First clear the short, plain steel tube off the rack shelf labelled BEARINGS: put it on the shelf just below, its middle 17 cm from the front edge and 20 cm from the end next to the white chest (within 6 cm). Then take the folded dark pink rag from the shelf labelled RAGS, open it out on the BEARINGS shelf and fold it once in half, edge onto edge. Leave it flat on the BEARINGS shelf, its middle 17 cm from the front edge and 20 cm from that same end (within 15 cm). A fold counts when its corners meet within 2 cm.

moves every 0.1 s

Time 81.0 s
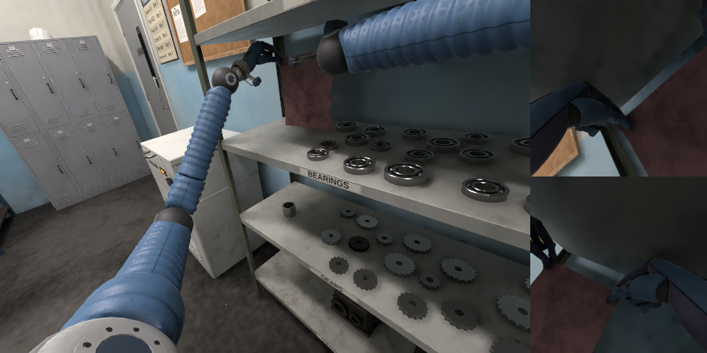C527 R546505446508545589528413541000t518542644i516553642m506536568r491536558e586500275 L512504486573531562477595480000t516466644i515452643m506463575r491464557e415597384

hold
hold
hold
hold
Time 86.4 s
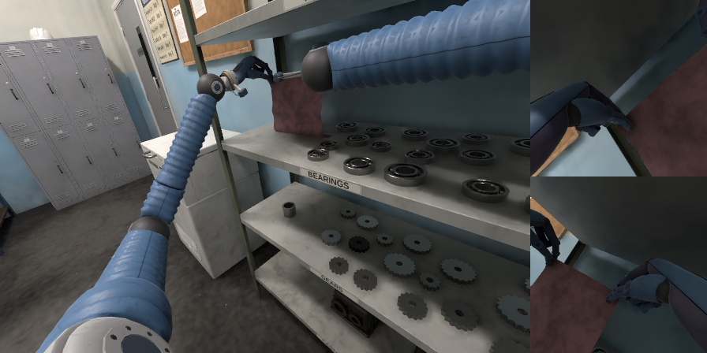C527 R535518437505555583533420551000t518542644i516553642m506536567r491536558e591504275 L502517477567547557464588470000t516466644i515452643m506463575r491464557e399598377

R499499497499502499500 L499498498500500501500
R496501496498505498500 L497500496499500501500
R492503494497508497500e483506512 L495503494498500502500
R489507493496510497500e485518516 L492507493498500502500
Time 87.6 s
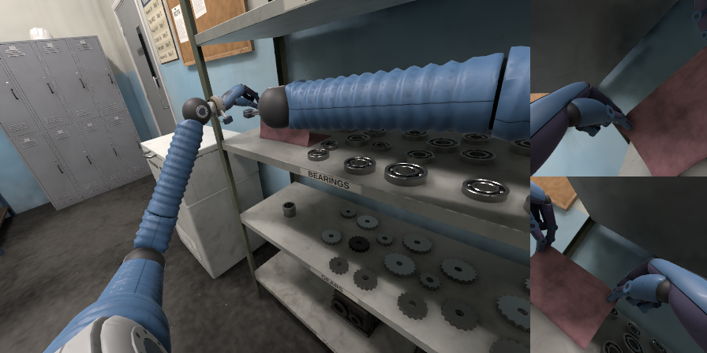C527 R520541425522567571541428556000t518543643i516553642m506536567r491536558e587520283 L487540465562559552455581462000t516466644i515452643m506463575r491464557e394616366

R481522483496500502500e495513506 L482523484498500503500
R481523482496499503500 L480522482498500504500
R481520481497499503500 L479520481497500504500
R480520481497498504500 L480520481497500503500
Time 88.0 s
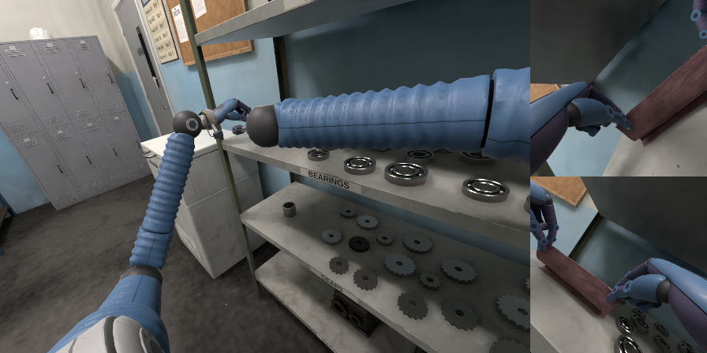C527 R512551418518571568543432560000t518543643i516553642m506536567r491536558e587523285 L479550458559563550452577459000t516466644i515452643m506463575r491464557e392625358

R481520482497498504500e494504504 L480520482497500503500
R482519483497498503500e494502503 L481518484497500503500
R483515484498498502500e496508504 L483514485498500503500
R486512486498499502500e498518506 L485512486498500503500
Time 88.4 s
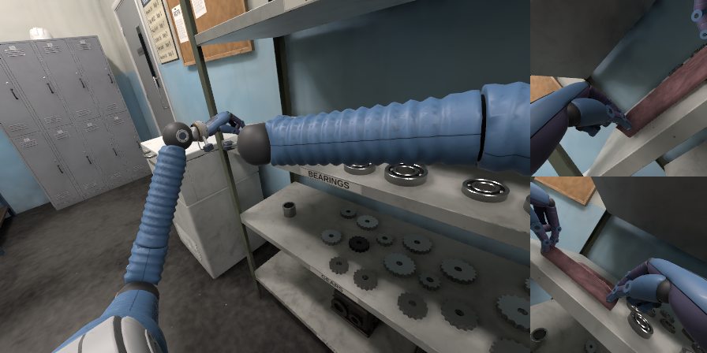C527 R504560411512574566544436563000t518543643i516553643m506537567r491536558e587525285 L471559451556567548449574456000t516466644i515452643m506463575r491464557e390633351

R488508488499499502500e498519506 L487508488
R490508489499499502500e496512505 L490508490499501502500
R493506492e495507504 L493504493
R496499494t500527493e495503503 L495499495499500501500t501468494i506530482m500500497
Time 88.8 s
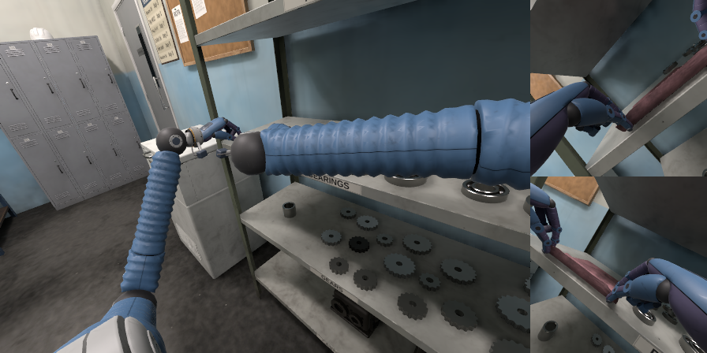C527 R500563408510575565545438564000t518543643i516553643m506537567r491536558e587529286 L467562448555569547447572456000t516466644i515452643m506463575r491464557e388636347

R497499495t499516497i502480490m500499502r500499503 L496500495t500479497i504520488m500501498r500502503
R498497497t498494501i500496497m500497505r500498506 L497497496t499499501i501501496m500501501r500504508
R498497497500499500500t498479501i500508499m500499508r500495509 L498496497t498513501i500488499m500500502r500502507
R498497496t497477501i500510500m500499506r500497509 L498497497t498517500i500487499m500500502r500503508
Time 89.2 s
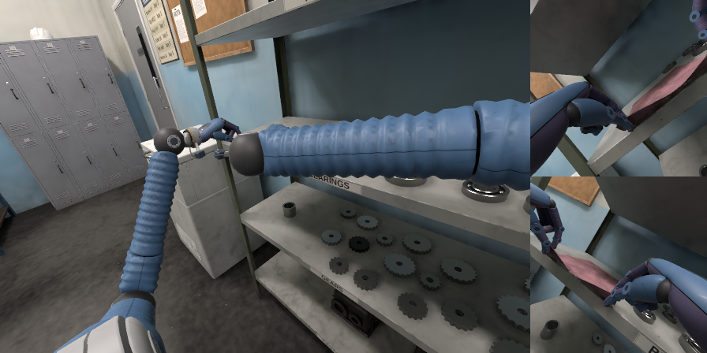C527 R499563407510575565544438565000t517530645i515557641m506534573r491531566e587529287 L466562447555570546447572455002t516471645i515444642m506464577r491467565e388636347

R497497495500499501500t498482500i500510501r500499506 L497497496t498515500i499487501m500500502r500501506
R496496495500499501500t498493500i500503501m501500503 L496496495t499506499i500496500m501501502
R495497494501498501500t499499500m501500503 L494496494t499502500
R494497493 L493496493i500501500m500500502
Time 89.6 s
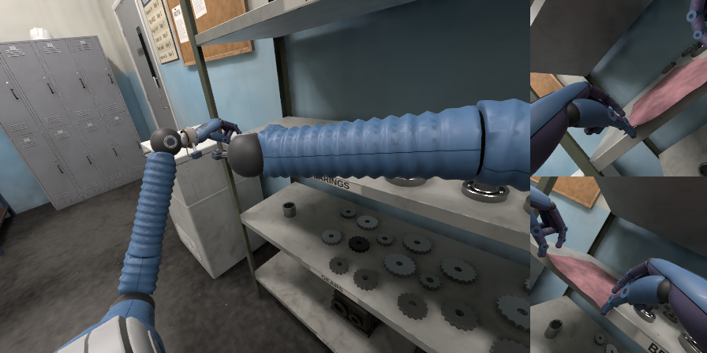C527 R497563405507575566544438565013t517520645i515563643m506532575r491531570e587529286 L464562445555570547447572455013t517480645i515437642m506465579r491468570e387637346

R492497492501498501500m500500503e495499502 L492497492m500500502
R491496491500498501500e495492500 L492497491
R494497492500498500500e494487499 L493497493
R496497495e494488499 L495496495
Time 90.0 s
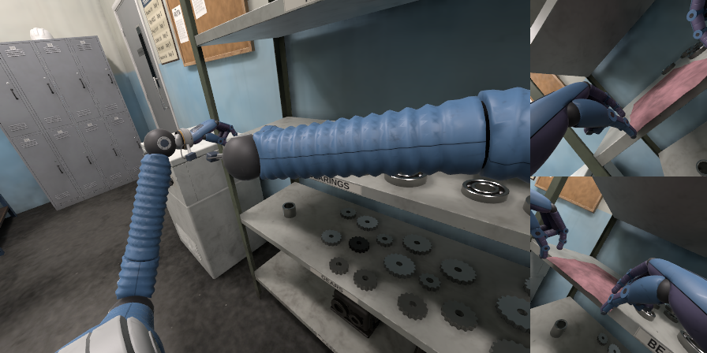C527 R494562403505574567542438566012t517520645i515563643m506532576r491531570e587525285 L461561443555569547447572455014t517480645i515437642m506466579r491468570e387638344

R498500497m501501503e494495501
R499498498500500501500 L500498498
Rt499499499m500501503
Rt498499499
Rm500501503
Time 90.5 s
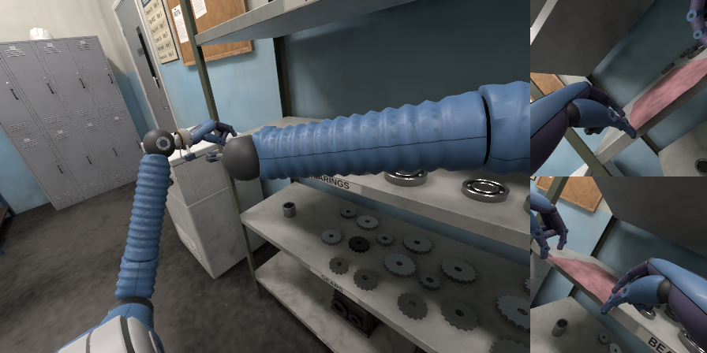C527 R494562402504575566543439566012t517521645i515563643m506533577r491531570e587523285 L461561442555570546447572455014t517480645i515437642m506466579r491468570e387638344

Rm500501503
Rt499498499m500501503
Rm500501503 Lt499500499
R500498499m500501503 Lm500500502
L500497499
hold
R500498499 L500498499
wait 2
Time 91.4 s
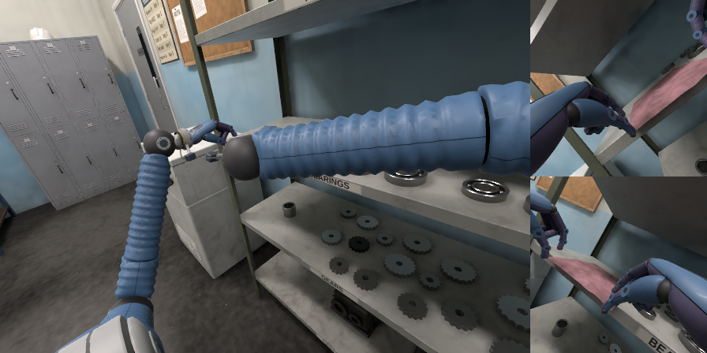C527 R494562403504575566543439566011t517523644i515563643m506534580r491531570e586523285 L461561443555570546447572455011t517478644i515437642m506466580r491468570e387638344

R501499500t499496499i500501500 L500499500499500501500t498504499i500499500
R502501501500499500500 L501500502498500503500
R504503503500499501500t499496498 L502503504496500505500
R506505504501499501500 L503505505495500506500t499503499
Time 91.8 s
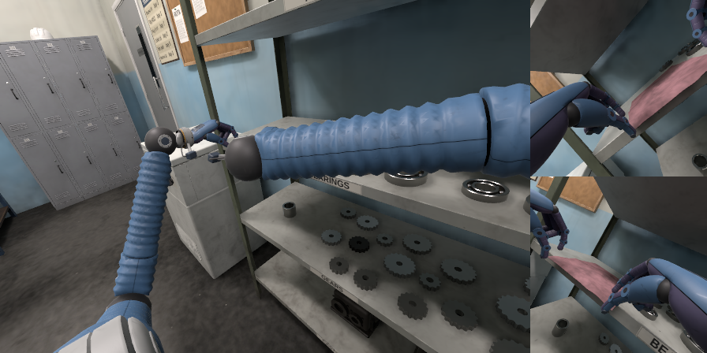C527 R495564404504575566543439567011t517523644i515564643m506534580r491531570e587524285 L461563444552573544444568453012t516478644i515436642m506466580r491468570e385635345

R505507504502499500500 L503507505496500504500
R504508503503499499500m500500502 L502507503
R502508502504500498500 L502508501501500499500
R501508500505500497500 L501508500503499497500
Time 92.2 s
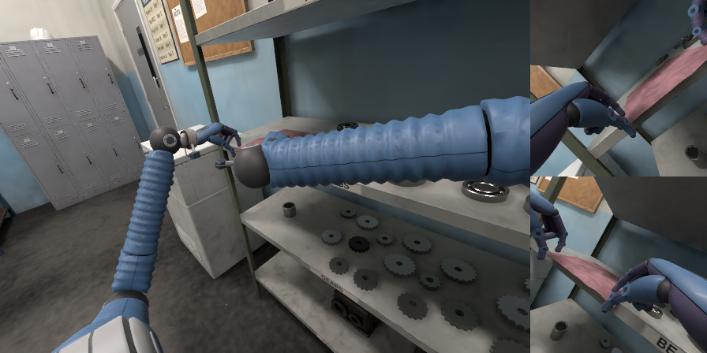C527 R497567406504572569541436564010t517524644i515564643m506534581r491531570e588526285 L462567446550576542442565451012t517478644i515436642m506466580r491468570e384634345

R501506499505500497500 L501506499504500496500
R501504499504500497500 L501503499503500497500
Rt498494499 L500501499502500498500
R500501499501500499500t498496499i499496499m500501500 Lt499501499i500502500
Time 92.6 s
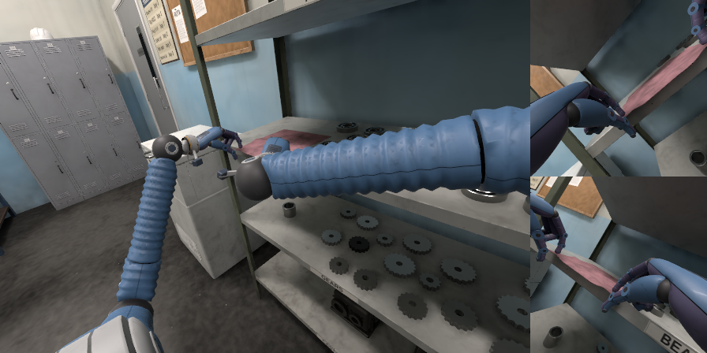C527 R497570406506568573539431561011t517524644i515566643m506534582r491531570e587527286 L462569446553572545445569453013t517478644i515435642m506466580r491468570e387640343

R500500499501500500500t498497499i499495499m500500499 L500500499501500498500t499498499i500503499
R501499500502500499500t499501499i500497499 L501499500502500497500t499493500i501508498m500500498r500500498
R501498500t499508500i501491498m500500499r500500499 L501499500503500497500t498500500i500504500m501500500r500501500
R501498500501500499500t498501500i500499500m501500500r500500501 L501498500503500497500t498494500i500506499m501500500r500501500
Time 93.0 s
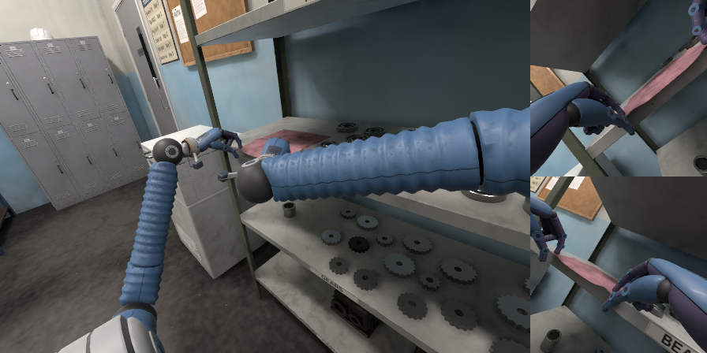C527 R497569407507566575538429559008t516527644i515564642m506535580r491531570e587527286 L463569447555569547448573456007t516474644i515437642m506465579r491469569e389642342

R501497500502500499500t499508500i501491498m501500499r500500499 L501498500503500496500t499485499i501514495m500500497r500499498
R501497500502500499500t499500500i500499500m500499501r500500501 L501498500503500497500t498499500i500502500m500500501r500500501
R501497500i500497500 L501497500502500498500t498499500i500502500r500500501
R501497500t498500500i499497501 L501497500t499488499i501512497m500501499r500500499
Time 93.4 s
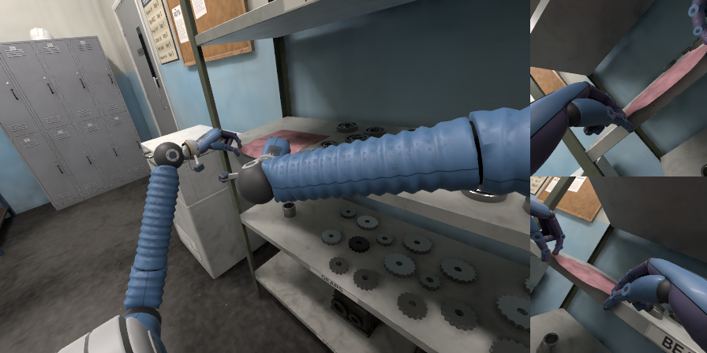C527 R497569407508564576537427558004t516529645i515561642m506534580r491531570e587526286 L463569447558564550451577458001t516469645i515441641m506465579r491469570e392645340

R501496500 L502496500t501473496i503523490m500500496r500500496
R501495500t499503499i500495500 L501496499t501471494i503525488r500500496
R501495500t499503499i500493499 L500496499t501475494i503524489m501500496r500499496
R500494499t499504499i500493499 L500494499t501475494m501500496r500499496
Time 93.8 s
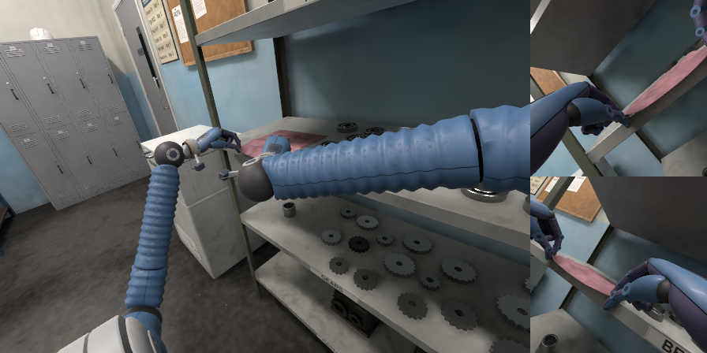C527 R498568408508564576537427558001t516530644i515556643m506534580r491531571e587526286 L464568447559564550451577458000t516459643i514448639m506464576r491468565e392645341

R499493498t499505500i500494500 L499492498t502474494i505524490m500500496
R498492497t499505500i500494500 L498492497t502473494r500499497
Rt499505499i500494499 L499493497t502472494i505524489m500500496r500499497
Ri500494499 L500496498t502472493i505525488m500500496r500499497
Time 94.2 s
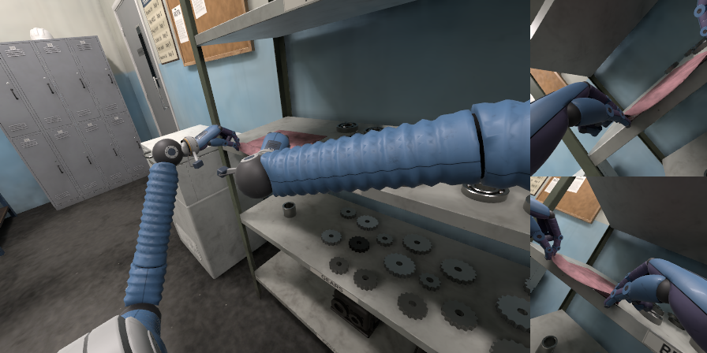C527 R497566408508564576537427558000t516533644i515550643m506535581r491531571e587525285 L463566447558564550451577458000t516459643i514449640m506463574r491467561e391643342

Ri500494499 Lr500499498
Rt499505499 Lr500498498
Rt499508499i502491496m500500499r500500499 Lt502471493m500500496
Rt500520497i504481490m501500496r500500496 Li505526487
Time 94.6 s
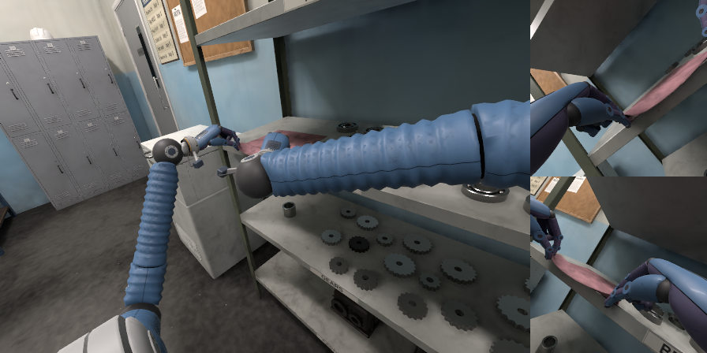C527 R497566408508564576537427558000t517534644i515548643m506535580r491531570e587525286 L463566447558564550451577458000t516459643i515449640m506463572r491465558e391643342

Rt501532495i506472484
Rt501533494i505470483m500500496r500500496 Lm500500496
Rm500500496r500501496
Ri506471483m500500496
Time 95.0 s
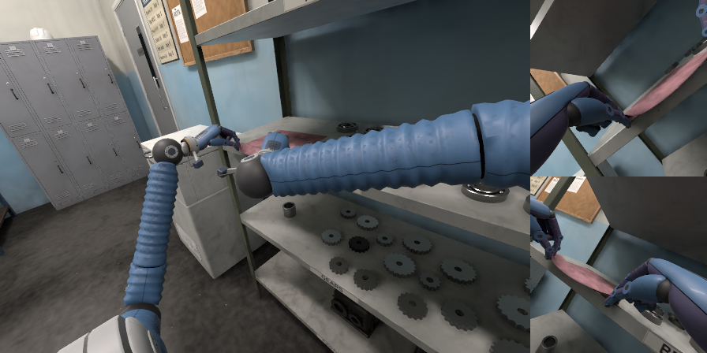C527 R497566408508564576537427558000t516535644i515548643m506536578r491532565e587525286 L463566447558564550451577458000t516460643i515450641m506463571r491465558e391643342

Rm500500496r500501497 Lm501500496
Rm500500496r500501497
Rr500501497
Rm500500496r500501497 Lt501470493
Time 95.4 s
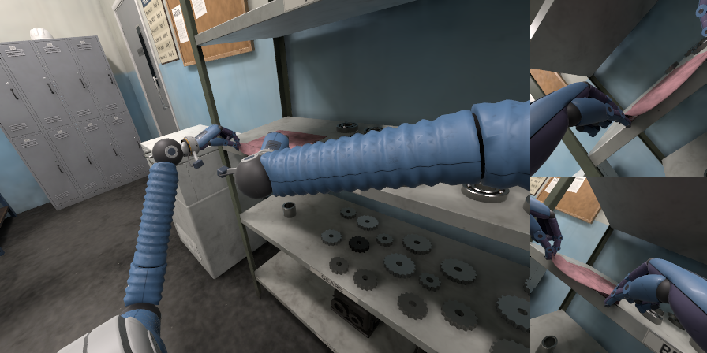C527 R497566408508564576537427558000t516535644i515548643m506536577r491533561e587525285 L463566447558564550451577458000t516460643i515450641m507463570r491465558e391643342

Rr500501497
R500496499r500502498 L500496499
R500493499500501500500 L500494499
R501489501498502501500m500500496 L500490500500500501500
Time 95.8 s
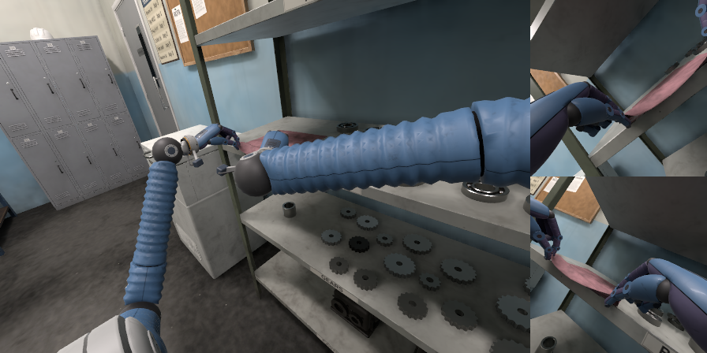C527 R497565408508564576537427558000t516535644i515548643m506536576r491535558e586524285 L463565447558564550451577458000t516460643i515449641m507463570r491465558e391643342

R502485503497503502500 L501486501499500502500
R505482506495503504500 L504483504496500505500
R508481508493502506500 L507481508493500508500
R512482511492502507500m500500496 L511481511491500511500
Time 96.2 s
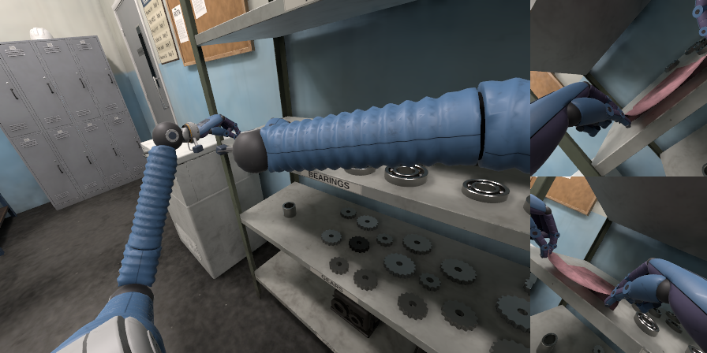C527 R500558411507572569544436562000t516535644i515548643m506536575r491536558e586522285 L465559450552573544444568453000t516459643i515449641m507463570r491465558e387632349

R514484512491501509500 L515482513489500513500
R516487514491501509500e497501502 L516484515489500514500
R517489515491501509500m501500496e496493499 L518486516489500514500i505527486
R517490515492500510500e496494500 L518489517488500514500
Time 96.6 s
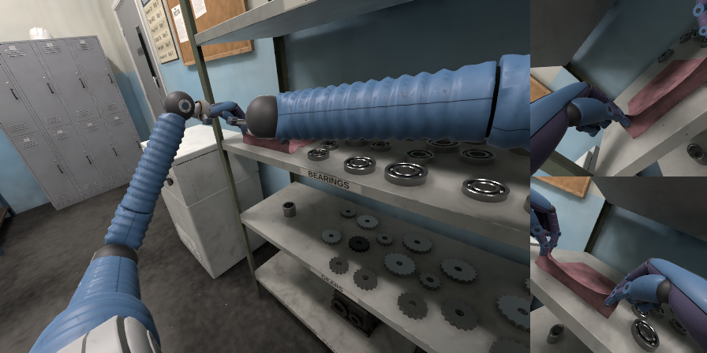C527 R506554417497581559553451570000t517535644i515548643m507536574r491536558e587520284 L472555457536589530432546443000t516459643i515449641m507463570r491465558e379606361

R519491515492500510500 L519489517488500514500
R520493516492500510500m500500496 L520491517489500513500t502470493i505528486
R519495516492500510500 L520493517490500513500
R518496515494501510500 L517495516490499512500
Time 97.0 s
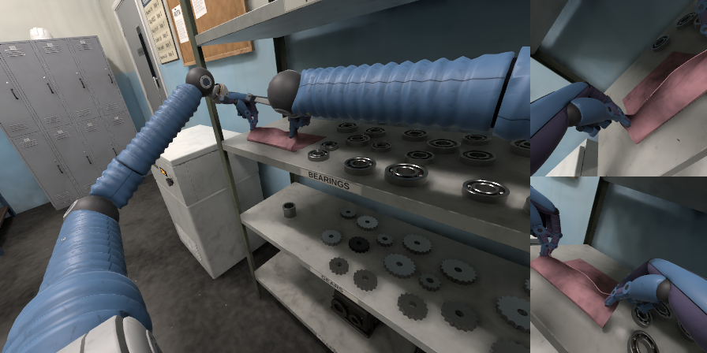C527 R514553424485586549559469574000t517535644i515548643m506536573r491536558e588522284 L479553464516598514425521437000t517458643i515449642m507463570r491465558e376571369

R516498513495501509500e492504505 L514495515491499511500
R515499512496501508500e490500505 L514497515492500510500m500500496
R517499513496501508500m500500496e491507506 L517499516492500510500e527419506
R520503515496501509500e493517508 L521502517491500511500e541426509
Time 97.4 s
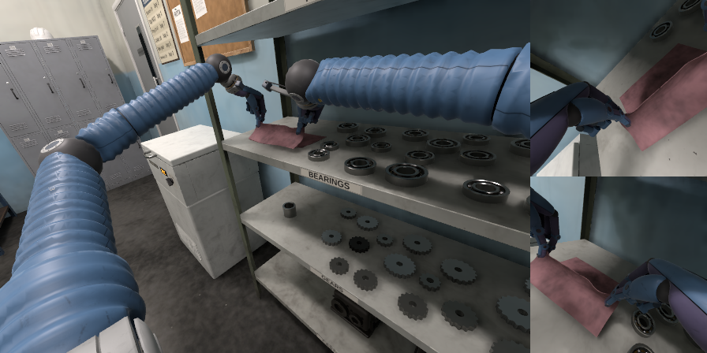C527 R520554431474587543563482575000t517536644i515548643m506536573r491536558e587523285 L485553470500600500424500435000t517458643i515448642m506463568r491465558e382534370

R521506516497501509500 L522505517491500511500e548442512
R519507514498501508500 L520506516493500509500e548459513
R514504509499501505500m501500496 L515504511495500506500
R509502504500501503500 L509501506497500504500
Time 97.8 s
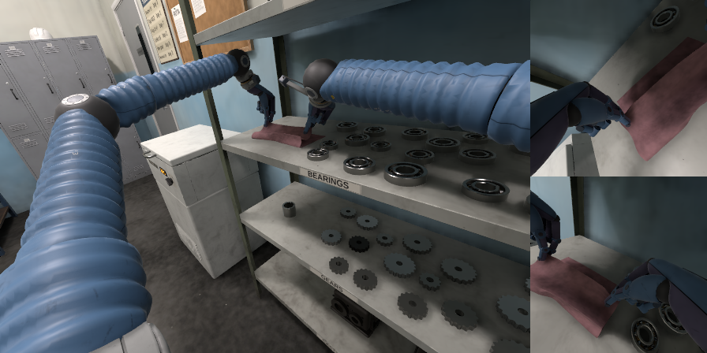C527 R526557436466585540566491575000t517536644i515548643m507536572r491536558e586529286 L491556476488599489425484436000t517457643i515448642m506463568r491465558e399514374

R504499501 L504499501
L501498499
hold
R500498498
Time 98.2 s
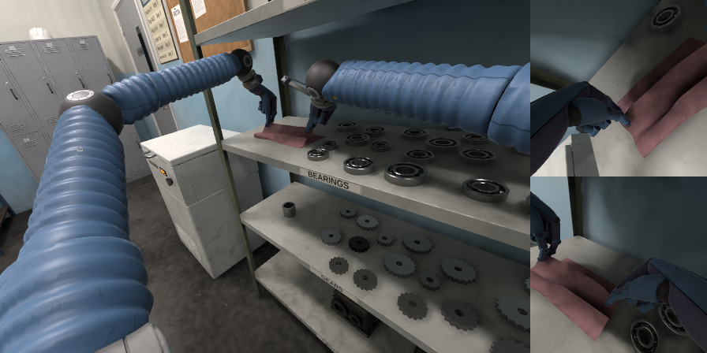C527 R527557437465584541566491575000t517536644i515548642m507536571r491536558e587530286 L492556477487599489425483436000t517457643i515448642m506463568r491465558e402512375

hold
L500498498
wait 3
L499498497
R499497498
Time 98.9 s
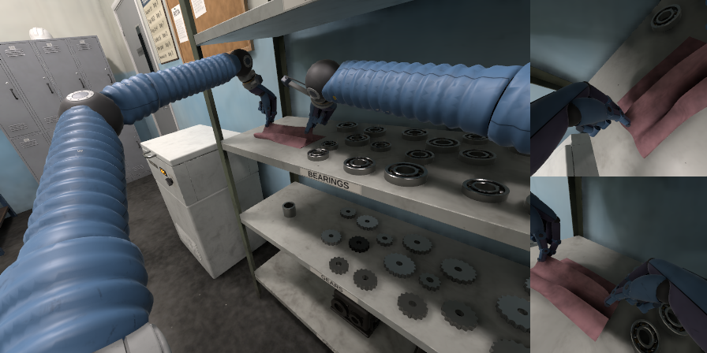C527 R527557437465584541566491575000t517536644i515548642m507536571r491536558e587530286 L492556476487599489425483436000t517457643i515448642m506463568r491465558e402512375

L499497498
hold
hold
hold
R502499499 L502499500
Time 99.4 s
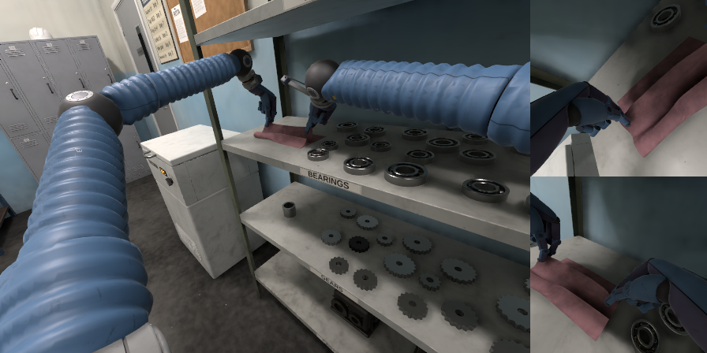C527 R527557437465584541566491575000t517536644i515548642m507536571r491536558e587530286 L492556476487599489425483436000t517457643i515448642m506463568r491465558e402512375

R505500501 L504500502499500501500
R509502505501500500500 L508501505
R512504507502500501500 L512502508499500501500
R514505508503500501500 L514503509499500502500
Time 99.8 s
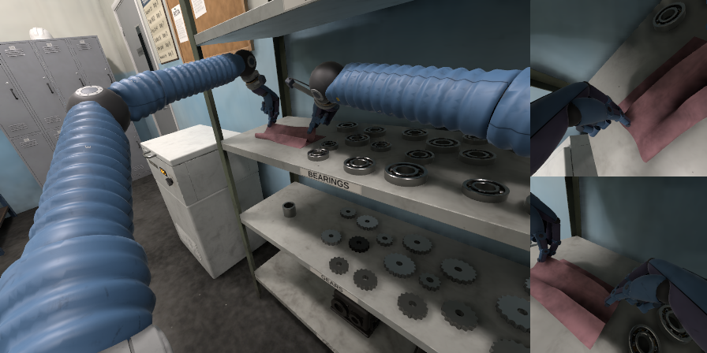C527 R530558439465584542566490575000t517536644i515548642m507536571r491536558e587531287 L495558479486598488425481436000t517457643i515448642m506463568r491465558e408510376

R514505509503500500500 L515504509
R513504508 L513504509500500501500
R510504506501500500500 L510504507
R507504505 L507503505
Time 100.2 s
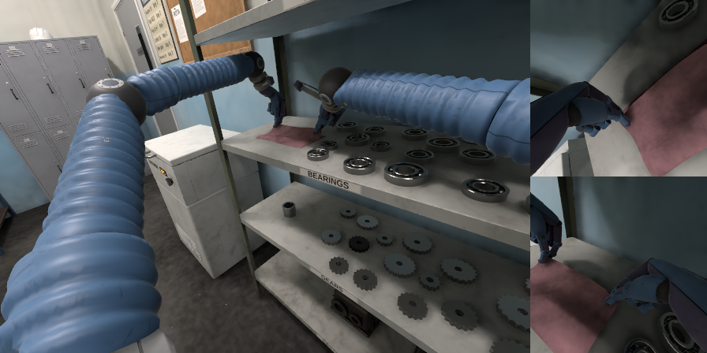C527 R536561444465583544566489575000t517536644i515548642m507536571r491536558e587534287 L501560484484598487426479436000t517457643i515448642m506463568r491465558e416509379

R506503503 L506503503500500500500
R503501501501500500500 L504501502
R502500500
L500498498
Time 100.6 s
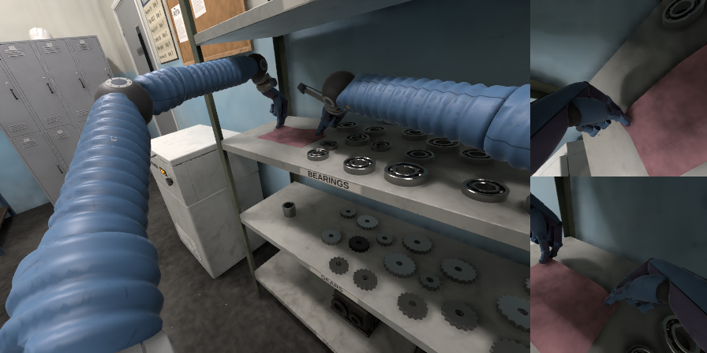C527 R537563445465582544566488574000t517536644i515548642m507536571r491536558e586536288 L503562485484598486426479436000t517457643i515448642m506463568r491465558e419509380

R500498498 L500498498
hold
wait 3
Rt500531494m500500497 Lt501472493
Rt499521497i503481489m500500499r500499503 L500497498t500483497i503521490m500501501r500501503
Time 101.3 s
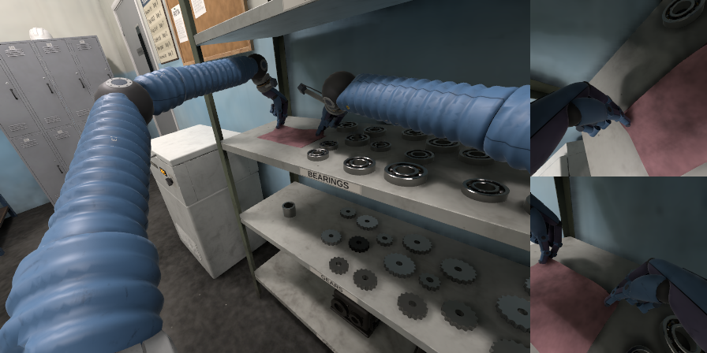C527 R538563445465582544566488574000t517535644i515548642m507536571r491536558e587536288 L503562485484598486426479436000t517457643i515448642m506463568r491465558e419509380

Rt498501500i501499496m500500502r500498506 Lt499505501i501504496m500502505r500502506
Rt494487500i495512499m500496506r500495509 Lt498520501i500492499m500502510r500505509
Rt497484500i492516501m500497506r500497509 Lt498522501i500490500m500501506r500503509
Rt498485500i495513501m500498505r500499506 Lt498518500i500490501r500501506
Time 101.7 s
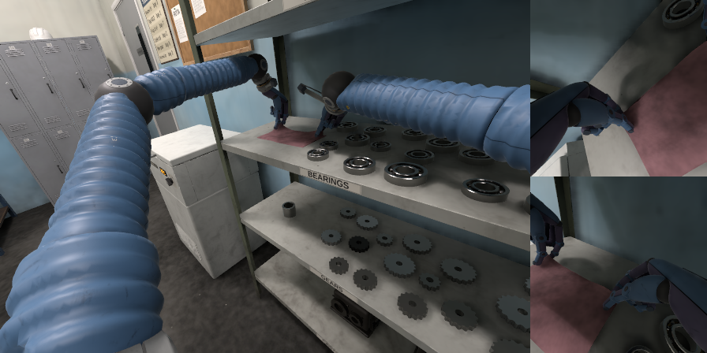C527 R537563445465582544566488574005t516526644i516558642m506532575r491531568e586536288 L503562485484598486426479436005t516473644i515441641m506466575r491469568e419509380

Rt498494500i498504500 Lt499507500i500496501m501500503
Rt499498500i499500500 Lt499502500
Rt499500500i501499500 Li500501500m500500503
R501497499i501499500 L501497499t498500500m500500503
R502497499 L502497500
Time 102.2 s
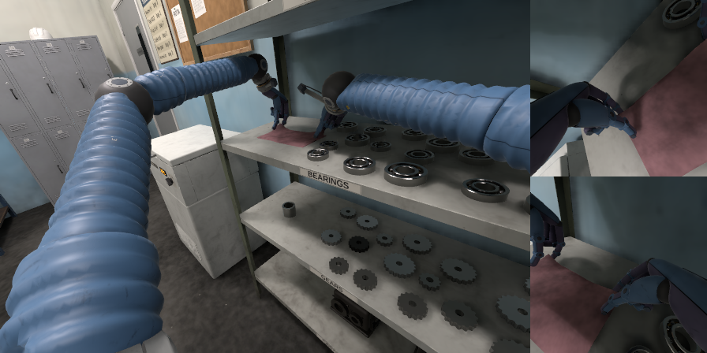C527 R538563445465582544566488574011t516521645i515562642m506532576r491531570e586536288 L503562486484598486426479436011t516479645i515438642m506467577r491469570e420509380

R502497499m501501502 L502497500
R502498500 L502497500
R501497500 L502496500
R501497499 L502497500
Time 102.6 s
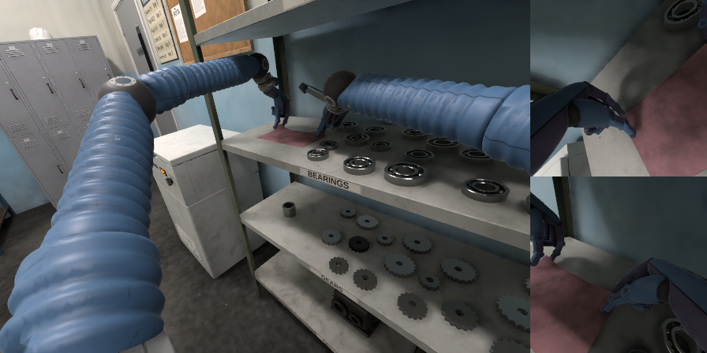C527 R539563446465582544566488574011t517521645i515562642m507532576r491531570e586536288 L504562486484598486426479436011t516479645i515438642m506467577r491469570e421509380

R501497499 L502497500
R501497499t498498500i500502500m500501502 L502497500
R501497499t498494500i500505500 L502496500
R502497498t498491499i500509500 L501495499
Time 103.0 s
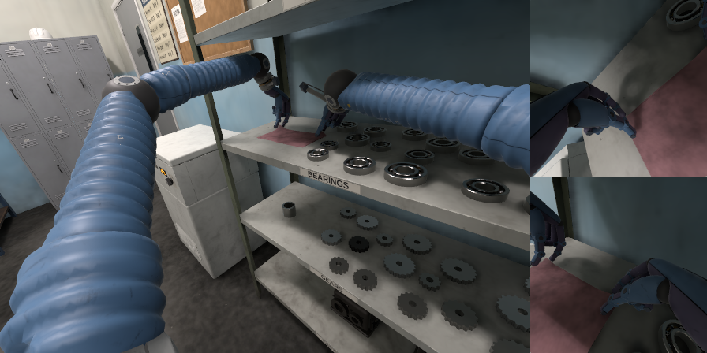C527 R539562447465582544566488574013t516520645i515564642m506532577r491531570e586536288 L505562487484598486426479437011t516479645i515438642m506467577r491469570e423509381

R502496496499501499500m500501502 L500494498
R503496495 L499493497
R502496495499500499500 L498492497
R503496495499500499500t499496500m501501502 L498493496
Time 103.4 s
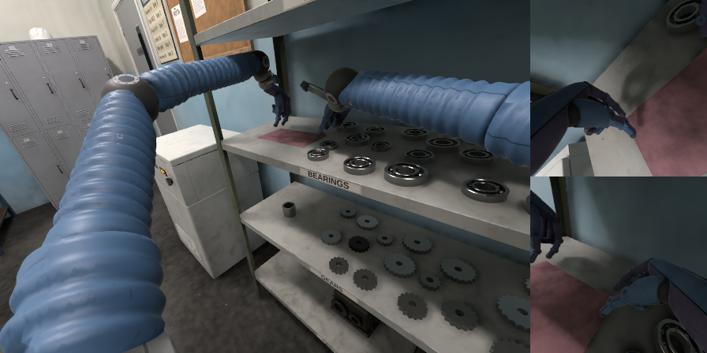C527 R540562446466583544566488574021t516515644i515571642m506532577r491531570e586535288 L505560487484598486426479436011t516479645i515438642m506467577r491469570e423508381

R503494494499500498500 L495492495502500497500
R503492492498500497500 L492489492505500494500
R502488489498501496500 L487486489508500491500t499500499m500499503
R501485487497501495500t498498499m500502502 L486484486510500489500
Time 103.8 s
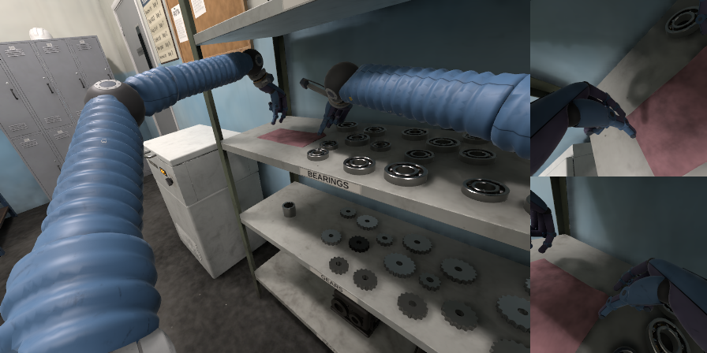C527 R541559443470586542566487574023t517513645i515571642m506532578r491531570e587532286 L502556485492599493424489435011t516478644i515438642m506467578r491469570e412510378

R498483485498501492500 L485485485510500488500t499501499m500499503
R493484484499501490500m500502502 L487487486509501488500m500499503
R489484484500501488500m500502502 L490490489507501491500m500499503
R487485486500501488500m500502502 L494493493505500494500
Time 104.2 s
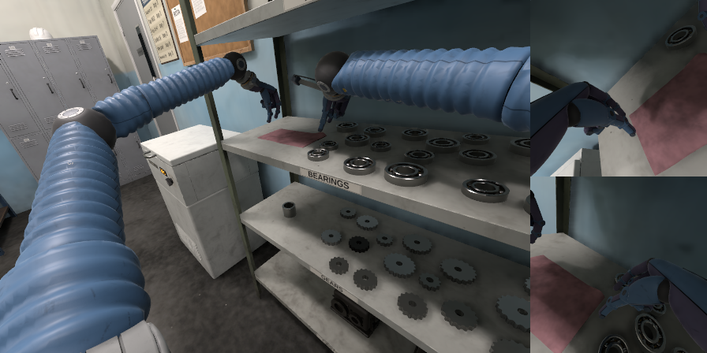C527 R541554438480589540565481573023t517514644i515571642m506533579r491531570e587523284 L498552481507600506424509436009t517476644i515438642m506466579r491469570e394521374

R489487488500500491500m500501502 L498495496
R493491491500500494500
R497495495500500497500
Rt498498500
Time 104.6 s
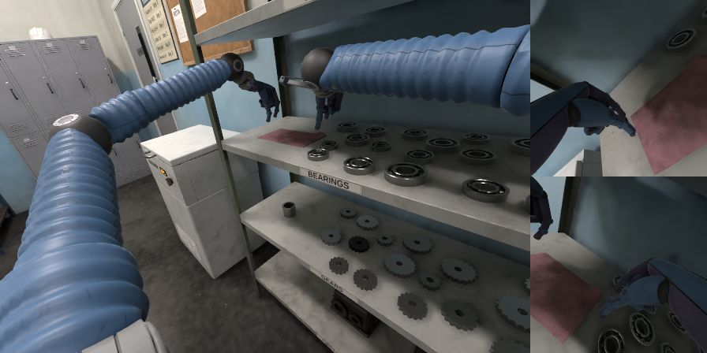C527 R537550434492591541563473573024t516514644i515571642m506534580r491531570e585518283 L497551481510599509424513436009t517476644i515438642m506466580r491469570e391523373

L499498498
R500498498
hold
Lm500499502
Lt499503498
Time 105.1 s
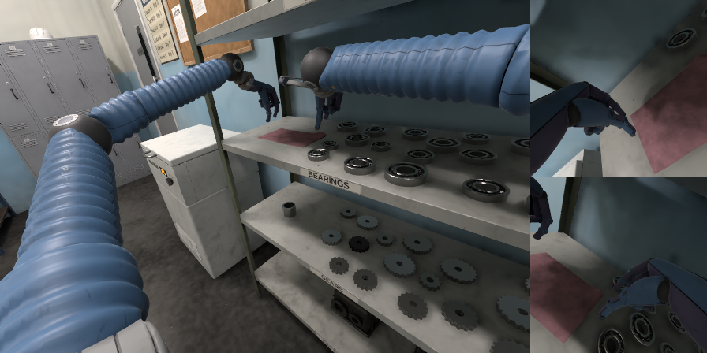C527 R537550434492591541563473573025t516512644i515571642m506534580r491531570e585518283 L497551481510599509424513436009t517476644i515438642m506466580r491469570e391523373

L501497498
hold
hold
L500498497
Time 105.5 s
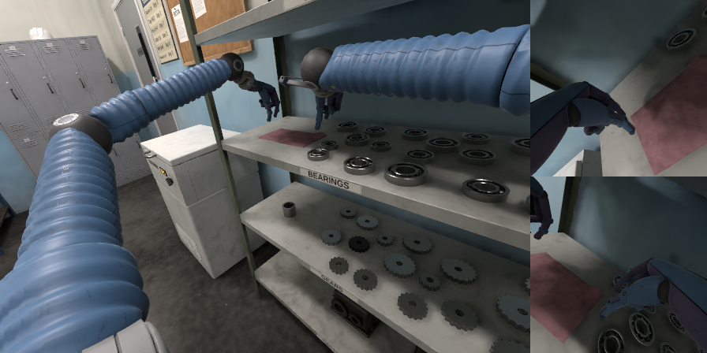C527 R537550434492591541563473573025t516512644i515571642m506534580r491531570e585518283 L497551481510599509424513436007t517473644i515438642m506465581r491469570e392523373

hold
R498498496501500499500t499495499i500503500 L497497496t498507499i499499500
R494497493t499492499i500507500 L493496493501500499500t498511498i499496500m500500501
R486497487501500497500t499492499i500507500 L486495487t499514498i500493500
